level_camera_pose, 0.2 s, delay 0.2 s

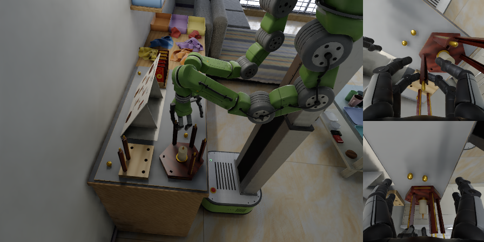R 90 719 720, -3 90 -43, 100 0 -7, 126, tips 19 -74 147, 18 74 147, -18 74 147, -18 -74 147. L 45 656 581, 0 100 -1, 44 -1 -90, 47, tips 18 31 147, 18 -31 146, -18 -13 142, -18 13 142. Base. Camera 1645, 6 74 67, 100 -8 0
R523680430497590457600500493126t500500500i500500500m500500500r500500500 L511664395500600499544499410047t500500500i500500500m500500500r500500500 B500500500

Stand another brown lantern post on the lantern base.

Rr500499500 L511665395500600499544499410047m500515493r500485493
